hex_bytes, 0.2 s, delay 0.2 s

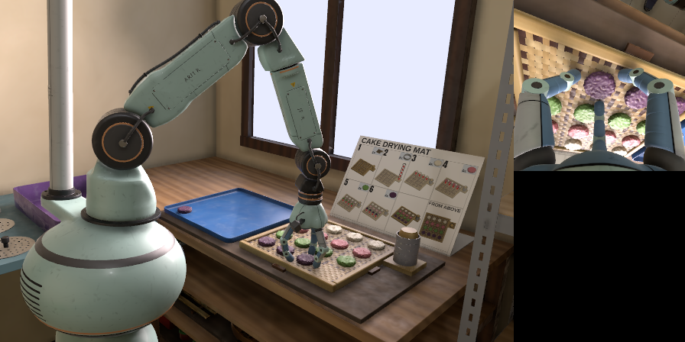R 138 508 1035, -1 100 0, -55 -1 83, 61, tips 0 -38 147, 34 19 147, -34 19 146. Base. Camera 1349, 1 26 96, 100 -2 0

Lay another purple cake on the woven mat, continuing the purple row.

8028017A48008008009328008008008008008008127EF800800800800
